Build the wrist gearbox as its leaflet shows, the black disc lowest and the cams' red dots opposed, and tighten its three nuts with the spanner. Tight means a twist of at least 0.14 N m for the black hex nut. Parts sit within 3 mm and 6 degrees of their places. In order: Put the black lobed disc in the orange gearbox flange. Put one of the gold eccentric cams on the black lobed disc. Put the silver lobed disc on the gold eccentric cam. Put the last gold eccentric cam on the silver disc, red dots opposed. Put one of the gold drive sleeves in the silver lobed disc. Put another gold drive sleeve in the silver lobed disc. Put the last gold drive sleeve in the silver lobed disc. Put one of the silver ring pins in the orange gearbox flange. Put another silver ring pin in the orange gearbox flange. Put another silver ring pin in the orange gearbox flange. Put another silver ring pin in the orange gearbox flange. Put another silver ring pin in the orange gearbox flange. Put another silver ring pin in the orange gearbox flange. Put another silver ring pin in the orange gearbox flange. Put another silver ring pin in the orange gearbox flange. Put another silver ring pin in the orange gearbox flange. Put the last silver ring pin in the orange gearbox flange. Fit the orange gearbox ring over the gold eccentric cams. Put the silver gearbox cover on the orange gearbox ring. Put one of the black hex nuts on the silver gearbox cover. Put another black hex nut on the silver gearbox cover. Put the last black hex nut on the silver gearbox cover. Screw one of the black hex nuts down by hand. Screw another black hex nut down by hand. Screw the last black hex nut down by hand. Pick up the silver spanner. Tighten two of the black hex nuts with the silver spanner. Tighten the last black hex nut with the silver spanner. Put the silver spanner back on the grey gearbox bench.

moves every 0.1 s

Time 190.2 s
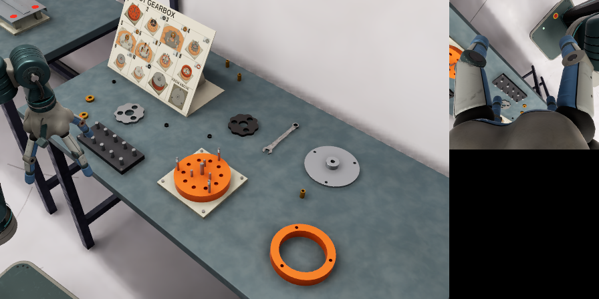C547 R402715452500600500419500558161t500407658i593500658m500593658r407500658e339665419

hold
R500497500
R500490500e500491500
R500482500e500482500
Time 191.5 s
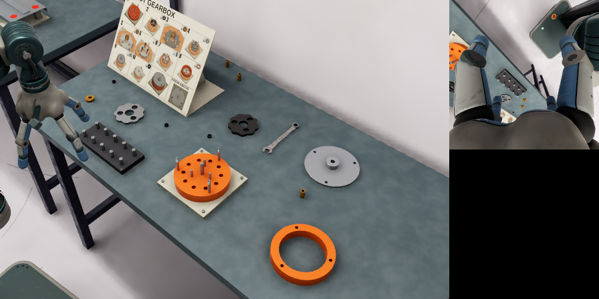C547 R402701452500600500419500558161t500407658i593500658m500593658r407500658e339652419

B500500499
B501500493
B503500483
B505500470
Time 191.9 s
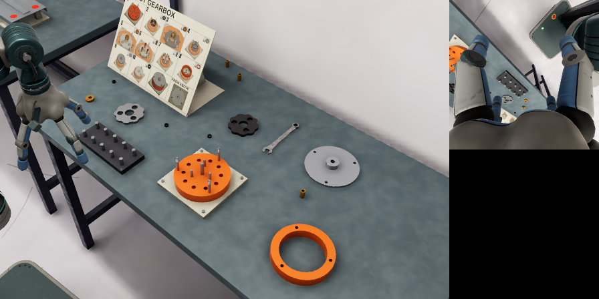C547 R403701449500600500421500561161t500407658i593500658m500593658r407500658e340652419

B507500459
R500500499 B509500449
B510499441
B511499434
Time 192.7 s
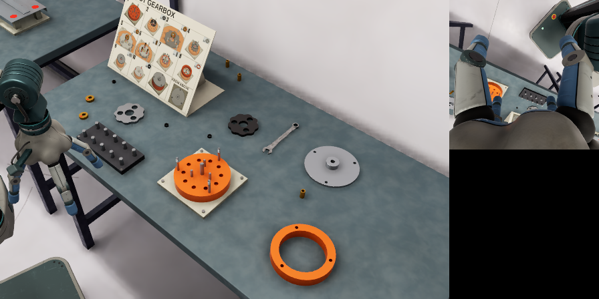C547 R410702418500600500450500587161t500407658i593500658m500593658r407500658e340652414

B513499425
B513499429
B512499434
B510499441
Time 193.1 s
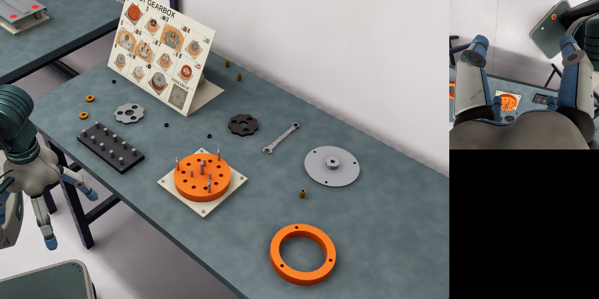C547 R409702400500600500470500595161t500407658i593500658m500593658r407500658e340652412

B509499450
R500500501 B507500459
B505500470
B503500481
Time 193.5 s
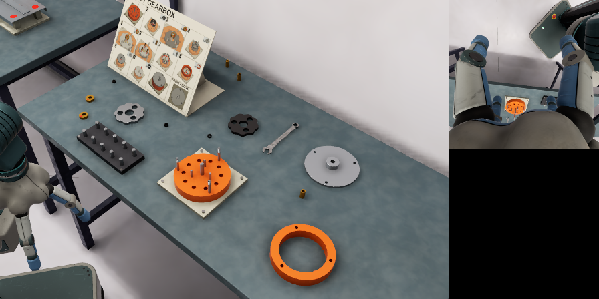C547 R407702391500600500481500598161t500407658i593500658m500593658r407500658e339652410

B502500492
R501500501 B503500504
B507500517
B512500531
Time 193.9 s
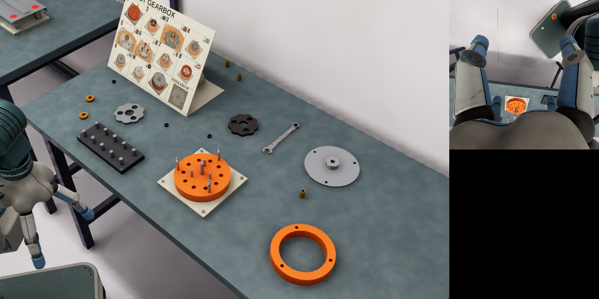C547 R410702393500600500479500598161t500407658i593500658m500593658r407500658e341652411

R501500501 B518501543
B523501554
R501500501 B526501561
B529502568
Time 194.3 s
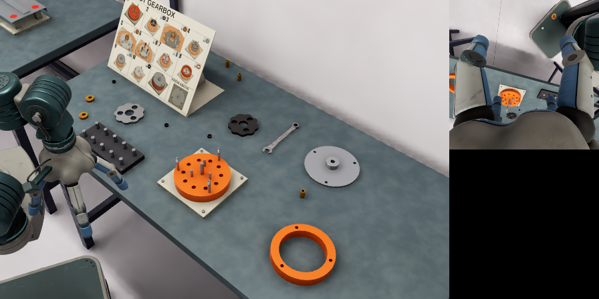C547 R427702412500600500463500593161t500407658i593500658m500593658r407500658e354652416

B531502574
B532502575
R500500501 B532502575
B531502574
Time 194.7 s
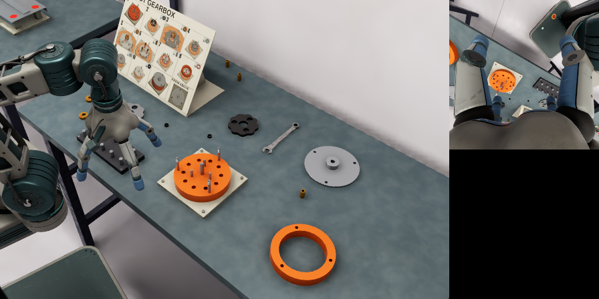C547 R444702440500600500442500582161t500407658i593500658m500593658r407500658e372652428

B530502569
B527502562
B523502554
R499499499 B519501543
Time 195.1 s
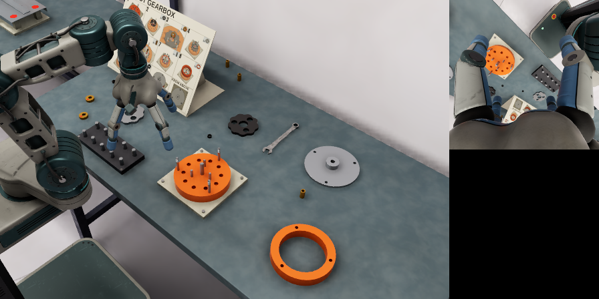C547 R453702466500600500428500570161t500407658i593500658m500593658r407500658e385652441

B514501530
R500500499 B508501518
hold
R499500498
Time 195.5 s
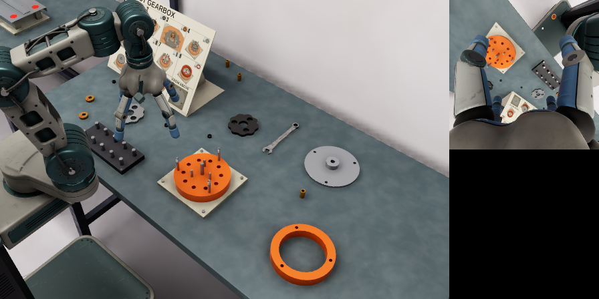C547 R454702472500600500425500566161t500407658i593500658m500593658r407500658e389652446

hold
hold
R501501501t500501500i499500500m500499500r501500500 B500500500
R506505506500502500500t500512500i488500500m500488500r512500500
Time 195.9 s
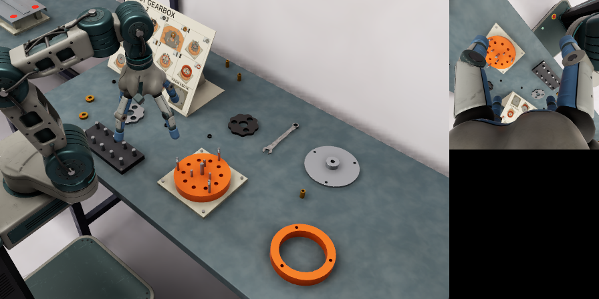C547 R455702472500600500425500567161t500408658i592500658m500592658r408500658e389652446

R512511513500505500500
R521520523500508500500t500511499i489500499m500489499r511500499
R527526530500511500500t500510499i490500499m500490499r510500499
R532531536500513500500t500512500i489500500m500489500r511500500
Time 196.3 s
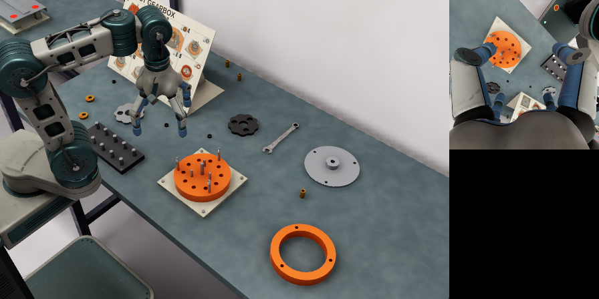C547 R462709480499600500433500574139t500422657i579500657m500579657r421500657e397650451

R535533538500513499500t500513500i488500500m500488500r512500500
R536533539500514499500t500511500i488500500m500488500r512500500
R535533539501514499500t500505500i495500500m500495500r505500500
R535534539501514499500t500503500i495500500m500495500r505500500
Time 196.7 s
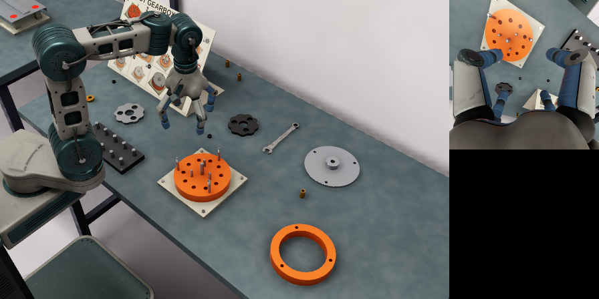C547 R479725498499600500452500587113t500435657i567500657m500567657r433500658e414650464

R536534539500514499500t500503500i496500500m500497500r503500500
R536534540500514498500t500508500i488500500m500488500r512500500
R536534540501514498500t500503500i496500500m500496500r504500500
R536533539501514499500t500499500i501500500m500501500r499500500
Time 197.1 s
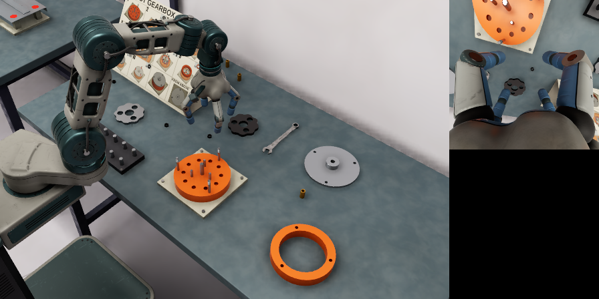C547 R492738513499600499468500595100t500441657i559500658m500559658r441500658e432654479

R536533539501514499500t500496500i504500500m500504500r496500500
R536534540500514498500
R536533539500514498500
R533531536501513499500
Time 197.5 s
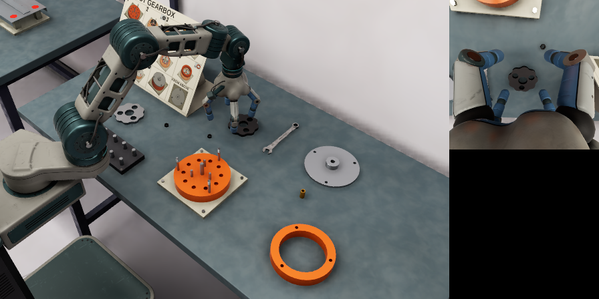C547 R509754531499600499491501600107t500437657i563500658m500563658r437500658e448666495

R530529532501511499500
R523521524501509498500
R515514517500506498500
R508506508
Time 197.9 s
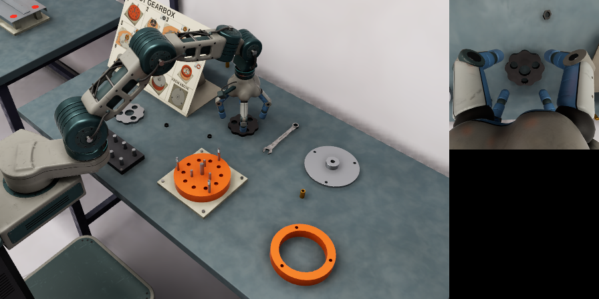C547 R517762540499600499502501600107t500437657i563500658m500563658r437500658e457678505

R503502503
hold
hold
R499508500
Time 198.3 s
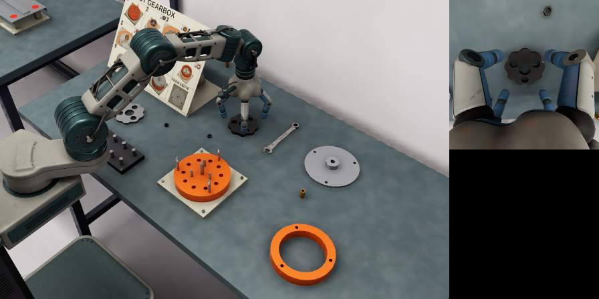C547 R518762540500600500502500600107t500437657i563500658m500563658r437500658e457679506

R499516501
R499520501
R499518501501499500500
R499516500
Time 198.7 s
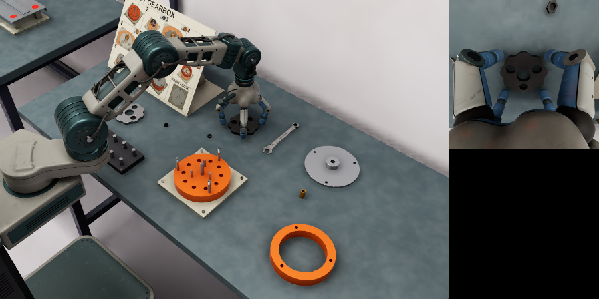C547 R517770541500600500501500600107t500437657i563500658m500563658r437500658e458681507

R500514499
R500508500
hold
Rt500505500i495500500m500495500r505500500
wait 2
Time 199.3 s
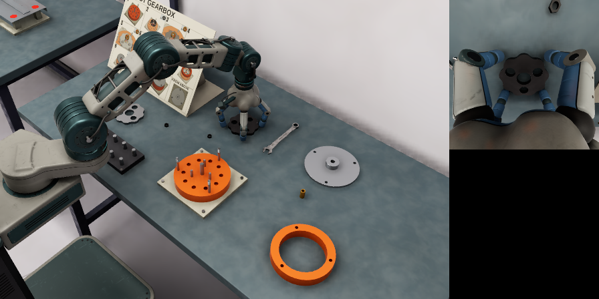C547 R517772540500600500501500600103t500439657i561500657m500561658r439500657e459682507

Rt500505500i495500500m500495500r505500500
R500505500t500505500i495500500m500495500r505500500
Rt500505500i495500500m500495500r505500500
Rt500505500i495500500m500499500r501500500
Rt500505500i495500500r499500500
Ri495500500
Rt500503500i495500500m500494500r506500500
Rt500511499i483500498m500481498r519500498
Rt500519497i472500495m500470494r531500494
Rt500521496i470500494m500467493r533500493
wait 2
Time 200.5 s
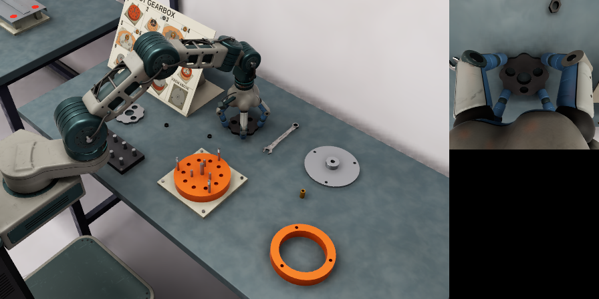C547 R517772540500600500501500600093t500445657i555500657m500557657r443500657e459682507

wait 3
R500502500
R500497500
R500489500
R500479500
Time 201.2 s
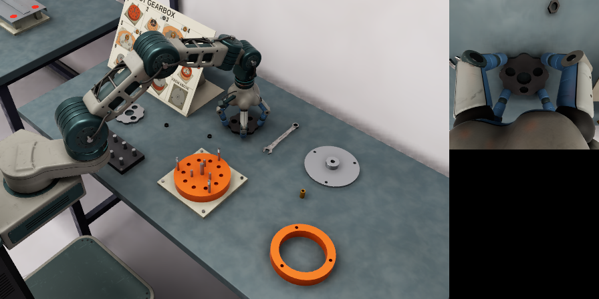C547 R517770540500600500501500600093t500445657i555500657m500557657r444500657e458681506

R497472495500499500500
R494470488500497500500e491483485
R489472477500494500500
R484474468500492500500
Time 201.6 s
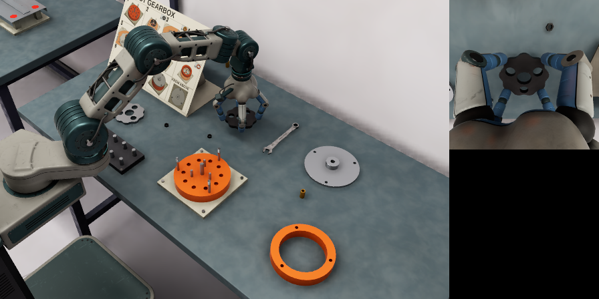C547 R514758533500600500495500600093t500445657i555500657m500557657r444500657e454674501

R482476464500491500500
R481477464500490500500
R481478463500490501500
R481480462500490501500
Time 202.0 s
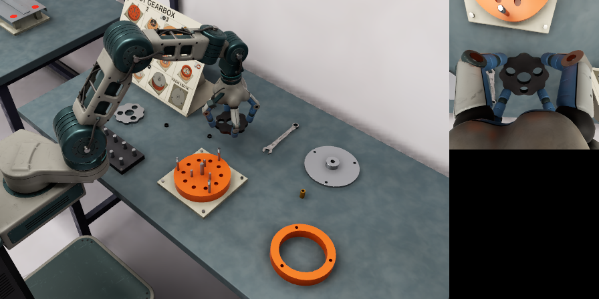C547 R506749518501600501481499598093t500445657i555500657m500556657r444500657e445663488

R481483461499490501500
R480487460499489501500
R479490460500489501500
R479493459500489500500
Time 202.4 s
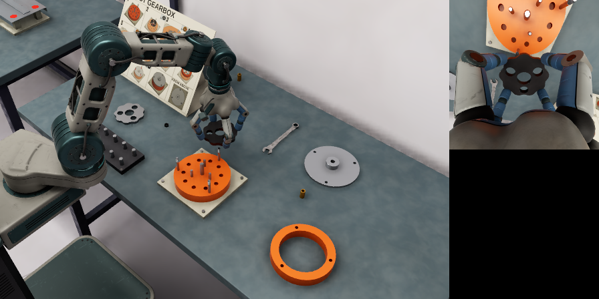C547 R499745503500600500467500594093t500445657i555500657m500556657r444500657e436656476

R480495459500489500500
R479497459500489501500
R481498462500490501500
R482499465499491500500
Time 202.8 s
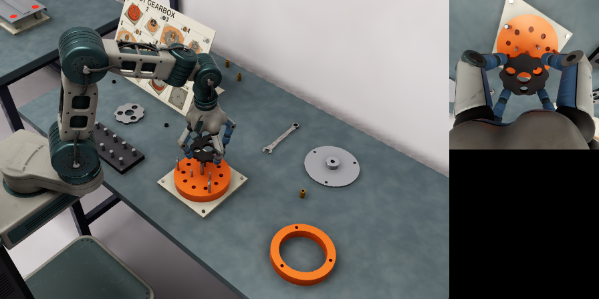C547 R489744484500600501451500587093t500445657i555500657m500556657r444500657e426652465

R486503474499493500500
R492510485
R497510494500499501500m499469493r530500493
R499505499
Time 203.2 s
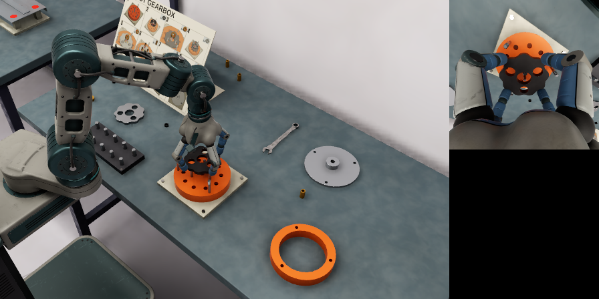C547 R486748479500600500446500584093t500445657i555500657m500556657r444500657e423651461

Rm499469493
Rm499469494
Rm499469494
R500500500m499469493
R500506500m499469493
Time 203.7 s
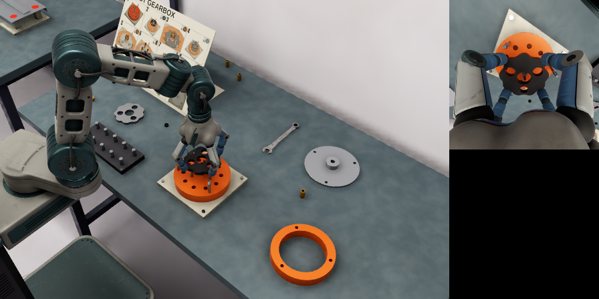C547 R486748479500600500446500584093t500445657i555500657m500556657r444500657e423651461

R501514501500499500500m499469493
R501520501m499469493
R500522501m499469493
R499518500i471499493m499469493
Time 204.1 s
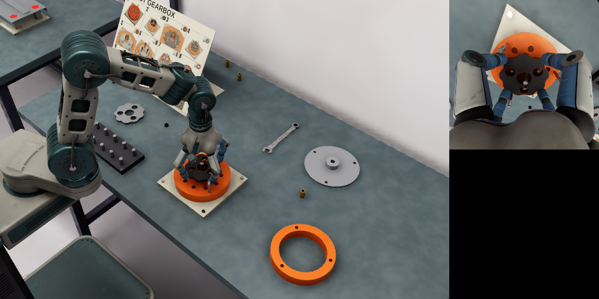C547 R486757479500600500446500584093t500445657i555500657m500556657r444500657e428653462

R500512500i471499493m498469493r530499493
R500508500i471499493m498469493r530499493
R500506500i471499493m498469493r530499493
R499503500i471499493m498469493r530499493
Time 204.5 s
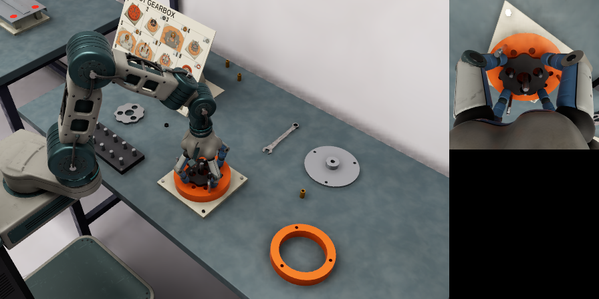C547 R486761479500600500446500584093t500445657i555500657m500556657r444500657e430654463

Ri471499493m498469493r530499493
Ri471499493m498469493r530499493
R500499500i471499493m498469493r530499493
Ri471499493m498469493r530499493
R500500500t500510499i485500498m499484498r516500498
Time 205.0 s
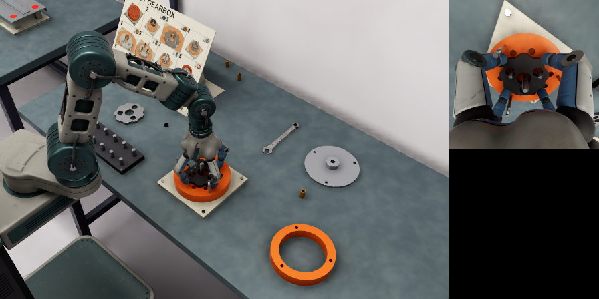C547 R486762479500600500446500584093t500445657i555500657m500556657r444500657e430654463

Rt500501500i501500500m500501500r500500499
Rt500498500i502500500m500502500r498500500
Rt500496500i504500500m500504500r496500500
Rt500496500i504500500m500504500r496500500
Rm500503500r497500500
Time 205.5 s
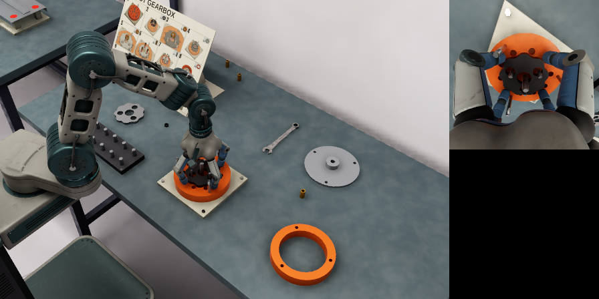C547 R486761479500600500446500584102t500440657i559500657m500561657r439500657e430654463

Rt500498500m500501500r499500500
hold
R500495500
R500487500
R500477500t500499501e488497493
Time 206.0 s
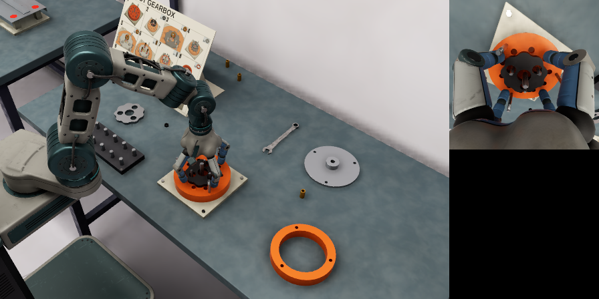C547 R486758479500600500446500584104t500439657i561500657m500562657r439500657e429653462

R500468500
R500467499
R500474500
R500485500
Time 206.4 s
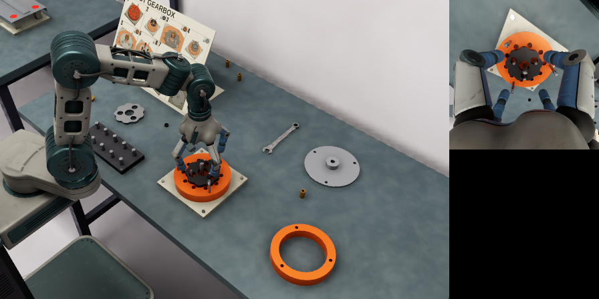C547 R486746479500600500446500584105t500438658i561500657m500562657r439500657e423652460

R500494500
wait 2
R500500500
Ri501500500r499500500
Rt500496501i511500501m500505501r490500501
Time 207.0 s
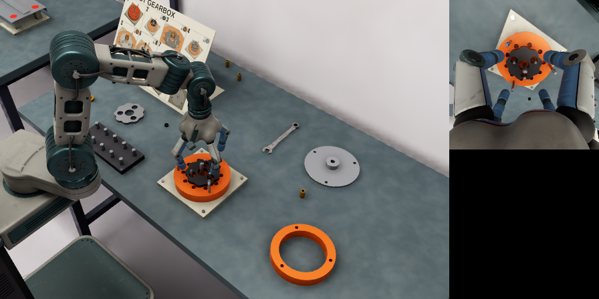C547 R486745479500600500446500584105t500438658i561500657m500562657r438500657e423651460

Rt500485502i531500499m500515502r470500499
Rt500479502i546500492m500523502r456500493
Rt500475499i548500484m500523500r449500482
Ri535500483m500519498r465500483
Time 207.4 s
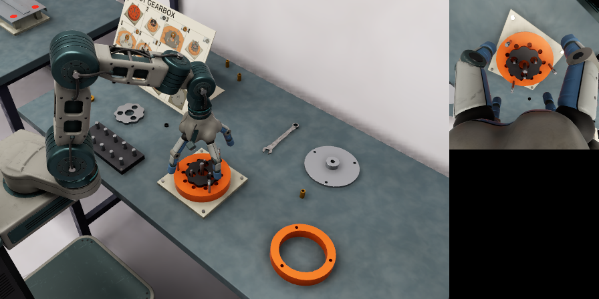C547 R486745479500600500446500584139t500420660i595500655m500579660r406500656e423651460

Rt500490498i520500487r480500486
Ri511500492r491500492
hold
R499500501500501500500t500506500m500494500
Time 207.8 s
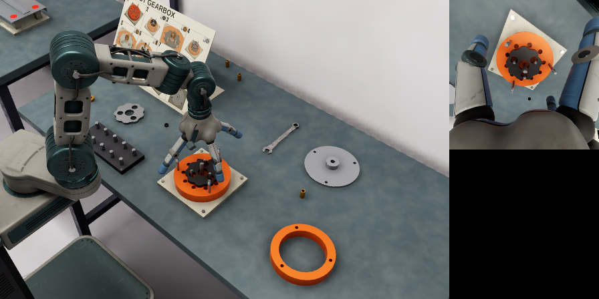C547 R486745479500600500446500584161t500407658i623500639m500593658r377500639e423651460

R494500506500504500500t500512500m500488500
R487499512500509500500
R479499520500515500500t500510499m500490499
R471499526500520500500t500511499m500489499
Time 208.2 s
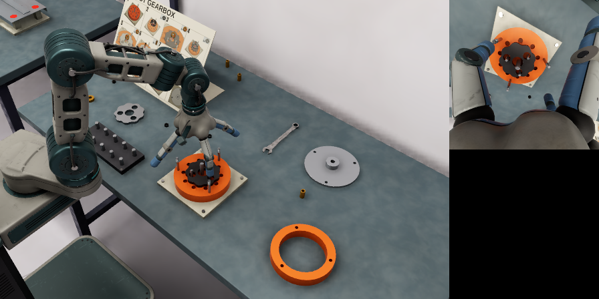C547 R481745484500600500457500590143t500419658i624500638m500581658r376500638e419650461

R466500531500524500500t500511500m500489500
R463500534500526500500t500512500m500488500
R462501535500527501500t500513500m500488500
R462502535500527501500t500512500m500488500
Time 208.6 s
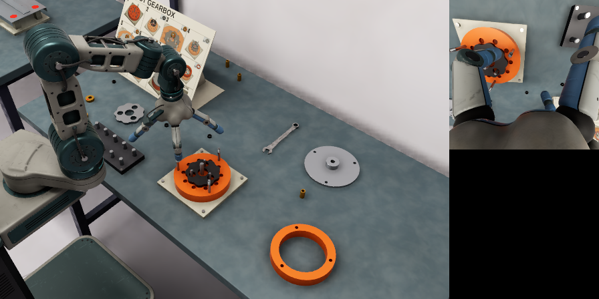C547 R468745496501600500488500599119t500432658i624500638m500569658r376500638e409649464

R462503536500527501500t500512500m500488500
R461504536501527501500t500512500m500488500
R461505535501526501500t500512500m500488500
R462506535501526501500t500512500m500488500e496501508
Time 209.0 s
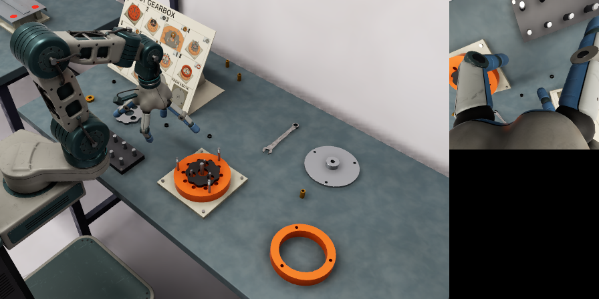C547 R450747512501600500533500594086t500449658i624500638m500554658r376500638e403650467

R462507536500527501500t500512500m500488500e504500508
R463507535500527501500t500512500m500488500e509499509
R462507535501526501500t500512500m500488500e511498512
R462507535501526501500t500511500m500488500e512498517
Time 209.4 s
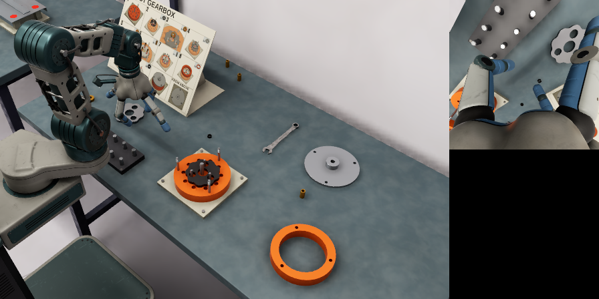C547 R434750527501600499567500574057t500464658i624500638m500540658r376500638e406650471

R462507535501527501500t500505500m500488500e510498522
R462507536501527501500t500504500m500495500e505499527
R462507536501527501500t500501500m500498500
R462508536501526501500t500506498i499500501m500494497r500500501
